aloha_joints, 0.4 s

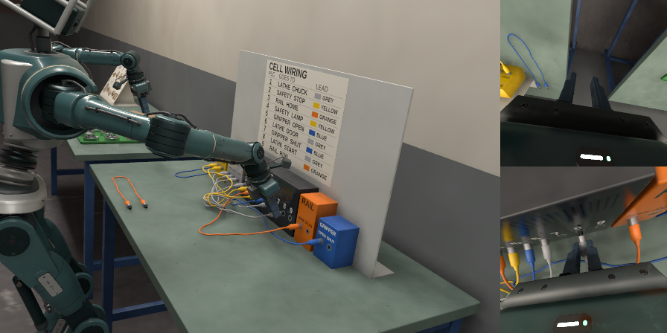R joints 86 57 -102 82 -107 49 34, 606 -377 60, 49 -1 -87, -1 -100 1, 13. L joints 130 81 -122 116 88 -78 -145, 433 379 195, 32 -1 -95, 1 100 0, 28. Torso joints 412. Base. Camera -94 -1411 572, 48 83 -29, 88 -47 11
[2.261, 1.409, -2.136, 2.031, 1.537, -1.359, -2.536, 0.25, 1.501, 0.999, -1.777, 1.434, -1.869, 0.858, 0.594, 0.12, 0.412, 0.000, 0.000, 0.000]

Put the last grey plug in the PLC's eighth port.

[2.258, 1.403, -2.137, 2.026, 1.538, -1.355, -2.536, 0.25, 1.492, 0.955, -1.767, 1.359, -1.846, 0.849, 0.559, 0.00, 0.412, 0.000, 0.000, 0.000]
